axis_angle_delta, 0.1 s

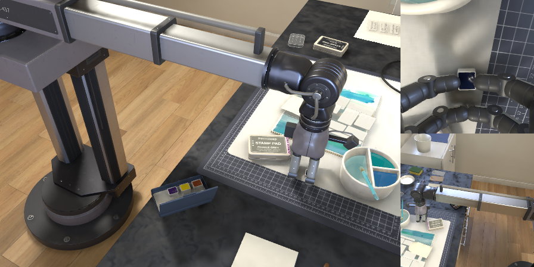R 48 926 6, 0 0 -100, 99 15 0, 12, tips 18 -14 130, 18 14 130, -18 6 130, -18 -6 130. Camera 643 1006 650, -64 -36 -68, -48 88 -2

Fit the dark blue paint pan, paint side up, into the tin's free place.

position: 0.0 0.0 0.0; rotation: -1.00 0.00 -0.10 0.1; gripper: 0.0; thumb: 0.0 0.4 -0.2; index: 0.0 -0.6 -0.3; middle: 0.0 -0.6 -0.3; ring: 0.0 0.6 -0.3
